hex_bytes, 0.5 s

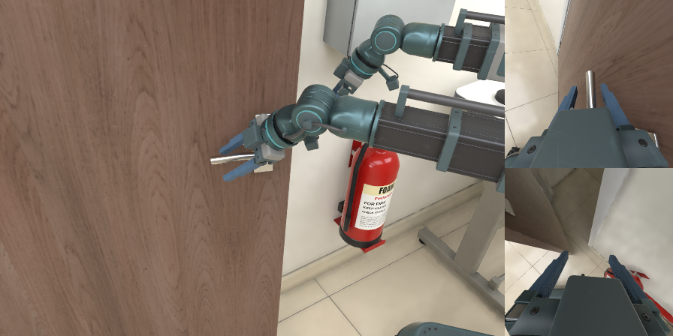R 184 659 987, -43 89 16, 34 0 94, 80. L -40 621 737, -62 73 29, -16 -48 86, 45. Camera 1627, 1 65 76, 100 -1 0

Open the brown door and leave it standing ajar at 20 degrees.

8008008008008008000008B76C761251B6CB6521EA
